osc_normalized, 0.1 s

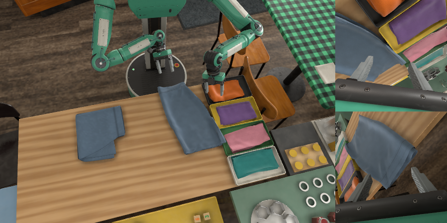R 392 21 108, 75 15 -64, -34 -75 -57, 84. L 619 259 190, 45 13 -88, 51 78 38, 76. Base. Camera 1190 -121 1293, -40 9 -91, 14 99 3

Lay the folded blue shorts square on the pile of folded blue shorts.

[0.005, -0.016, 0.002, 0.068, 0.006, -0.071, -0.53, -0.046, -0.022, -0.003, 0.050, -0.026, -0.091, -0.37, 0.000, 0.000, 0.000]
